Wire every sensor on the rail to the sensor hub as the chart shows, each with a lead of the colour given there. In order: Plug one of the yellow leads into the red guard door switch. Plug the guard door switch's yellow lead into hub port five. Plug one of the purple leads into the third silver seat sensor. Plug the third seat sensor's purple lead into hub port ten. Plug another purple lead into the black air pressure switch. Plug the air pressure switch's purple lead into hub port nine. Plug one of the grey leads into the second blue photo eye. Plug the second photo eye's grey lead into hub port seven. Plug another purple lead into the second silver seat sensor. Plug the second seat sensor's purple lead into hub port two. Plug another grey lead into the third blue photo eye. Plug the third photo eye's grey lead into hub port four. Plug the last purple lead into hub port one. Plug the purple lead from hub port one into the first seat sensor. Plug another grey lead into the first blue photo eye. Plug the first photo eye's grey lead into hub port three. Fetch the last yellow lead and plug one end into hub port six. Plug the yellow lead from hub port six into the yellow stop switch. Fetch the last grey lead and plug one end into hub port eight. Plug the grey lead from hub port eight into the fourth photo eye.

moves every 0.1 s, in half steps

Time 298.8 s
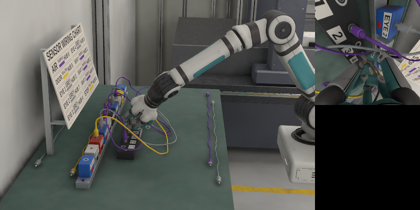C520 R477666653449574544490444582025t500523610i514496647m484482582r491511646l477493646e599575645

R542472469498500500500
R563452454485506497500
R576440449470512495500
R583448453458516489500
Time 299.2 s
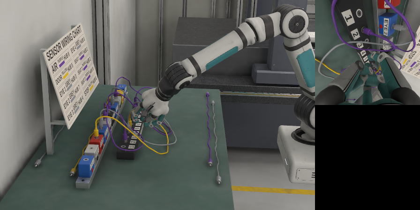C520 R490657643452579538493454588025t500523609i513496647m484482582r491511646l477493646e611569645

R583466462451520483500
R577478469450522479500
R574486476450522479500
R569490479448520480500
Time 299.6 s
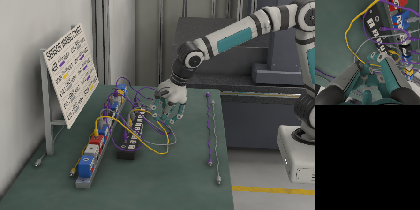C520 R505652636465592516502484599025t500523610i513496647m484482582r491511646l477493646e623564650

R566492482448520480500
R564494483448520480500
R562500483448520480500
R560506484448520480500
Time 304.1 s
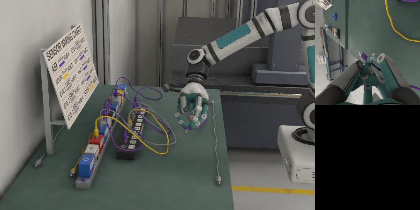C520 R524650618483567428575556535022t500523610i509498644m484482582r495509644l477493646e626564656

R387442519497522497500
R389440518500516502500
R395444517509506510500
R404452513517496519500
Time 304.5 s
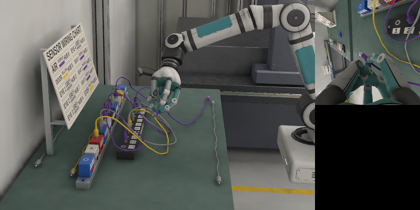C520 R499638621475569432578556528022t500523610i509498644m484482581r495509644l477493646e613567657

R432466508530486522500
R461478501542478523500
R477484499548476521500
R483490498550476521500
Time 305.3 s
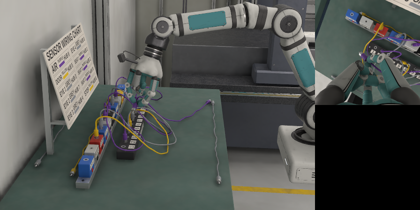C520 R484633623469592477544535583022t500523610i509498644m484482581r495509644l477493646e605571650

R493514498552474510500
R497516497552474510500
R499520496552474510500
R501520498551474508500
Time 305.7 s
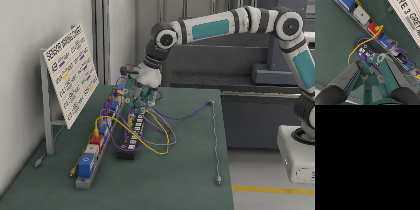C520 R483637623464593503526507596022t500523609i509498644m484482582r495509644l477493646e604572644

R504522499551472506500
R506524499551470506500
R506526499549470507500
R506532499547472505500
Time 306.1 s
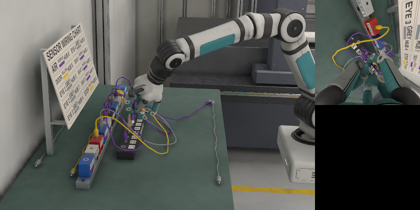C520 R483643623454583532503466594022t500523610i509498644m484482582r495509644l477493646e605572640

R504554501540474503500
R500574502529480501500
R480572503515490501500
R460554505
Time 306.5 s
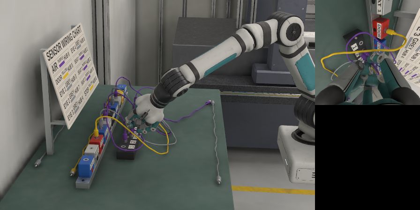C520 R481657623448574542490446584022t500523609i509498644m484482582r495509644l477493646e601575636

R458530506500502500500
R466508506
R482498502500498500500
hold
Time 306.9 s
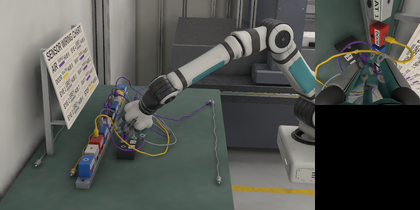C520 R473661623449574543490446583022t500523610i509498644m484482582r495509644l477493646e594580634

R500496502
hold
hold
R502498501
hold
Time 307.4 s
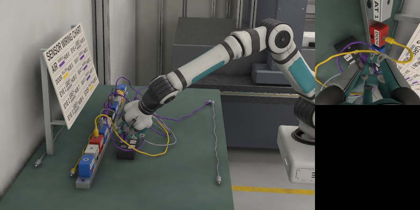C520 R473661623448574542490446583022t500523609i509498644m484482582r495509644l477493646e594580634

R507498502502500500500
R511498504505500497500
R511498504505500497500
R511500502505502497500
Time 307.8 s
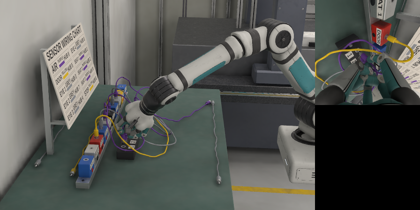C520 R475661624450574545489443582022t500523610i509498644m484482582r495509644l477493646e594580634

R507504502
R504506501502500500500
R503504503
R502500500
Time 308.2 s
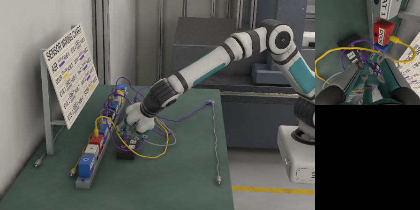C520 R475662624450574546489442581022t500523609i509498644m484482582r495509644l477493646e594580633

R496498493
R492498485
R495498489
R500498498
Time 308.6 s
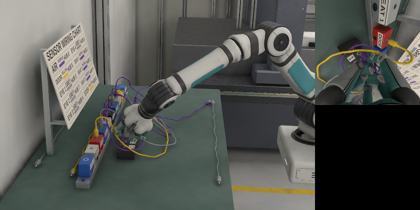C520 R474662621450574546489442581022t500523610i509498644m484482582r495509644l477493646e593581632

R506496509
R510496514
R507498511
hold
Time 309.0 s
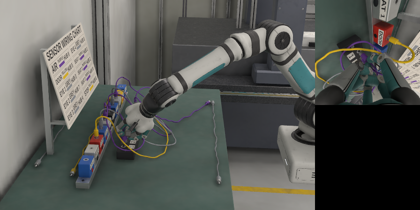C520 R475662623450574546489442581022t500523610i509498644m484482582r495509644l477493646e594580633

hold
R502502501
R504506501
R504508501
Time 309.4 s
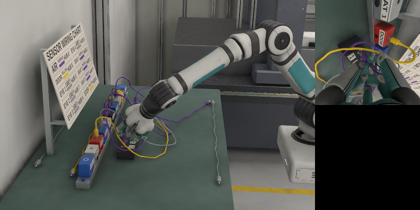C520 R475663623450573546489442581022t500523610i510499644m484482582r496509644l477493646e593581633

R504510501
R504512501
R504514501
R504516501
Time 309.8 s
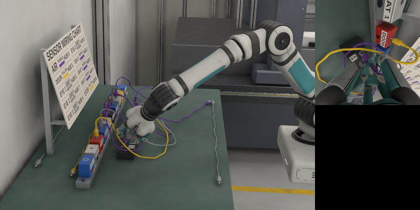C520 R475664623450573546489442581023t500523610i511501644m484482581r497511645l477493646e593581632

R504516501
R504518501
R504518499
R504520499i490498495
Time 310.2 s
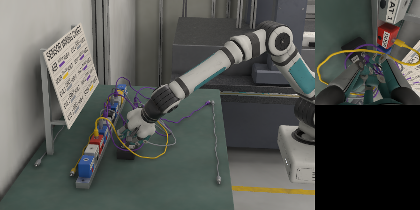C520 R476666622450573546490442581024t500523609i512504644m484482582r498514645l477493646e593581632

R504522501r503490495
R504522501r502488494
R503520503r502486493
hold
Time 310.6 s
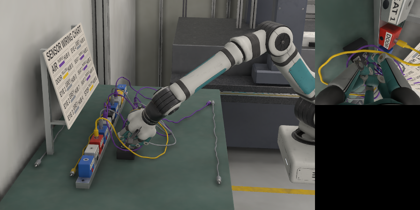C520 R476667622449573547490441580026t500523610i512498645m484482581r500516645l477493646e593581632

hold
R499512502
R495500505
R492480510r506492494l499499501
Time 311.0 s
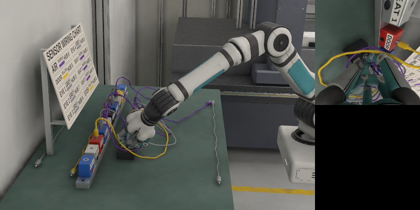C520 R475668622450573546489442581022t500523609i509495644m484482582r493508644l478493646e592582632

R494480510i493505496r508494495
Rr510497495
Rr509498496
Ri493507495
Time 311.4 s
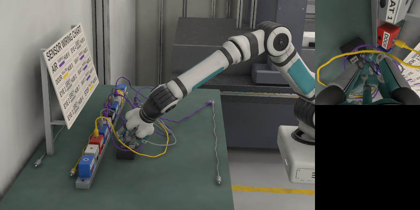C520 R475667623450574546489442581022t500523610i510495645m484482582r494507644l477492647e592581632

Rr508498496
R500494502
R500490502
R502490501
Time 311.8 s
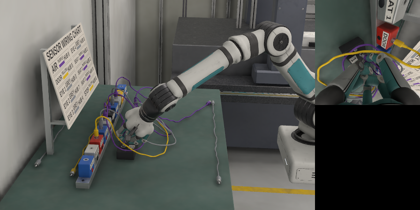C520 R475666623450574546489442581022t500523609i509495645m484482582r494508644l477492647e593581632

hold
hold
hold
hold
R502494501
